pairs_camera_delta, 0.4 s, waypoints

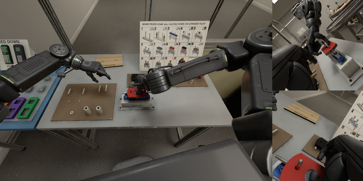R 1 -8 543, -30 58 76, -6 -81 59, 13, tips 14 20 91, 15 56 92, 5 36 56, -8 33 50, -17 32 46. L -165 -53 540, 42 58 69, -90 16 42, 46, tips 12 1 103, 13 -79 103, 5 -36 62, -8 -33 55, -18 -32 50. Base. Head -13 53. Camera 535, 0 -59 -80

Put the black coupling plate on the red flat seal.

R: position x=+0 y=-3 z=-4 grip=+3 thumb thumb_x=+0 thumb_y=-1 thumb_z=+0 index index_x=-1 index_y=+3 index_z=+0 middle middle_x=+0 middle_y=+0 middle_z=+6 ring ring_x=+0 ring_y=+1 ring_z=+4 little little_x=+0 little_y=+1 little_z=+3 | L: position x=+0 y=+0 z=+0 grip=-1 thumb thumb_x=+0 thumb_y=+0 thumb_z=+0 index index_x=+0 index_y=+1 index_z=+0 middle middle_x=+0 middle_y=+0 middle_z=+0 ring ring_x=+0 ring_y=+0 ring_z=-1 little little_x=+0 little_y=+0 little_z=+0 | base forward=+0 left=+0 turn_left=+0.0 | head pan=+0.1 tilt=-0.1
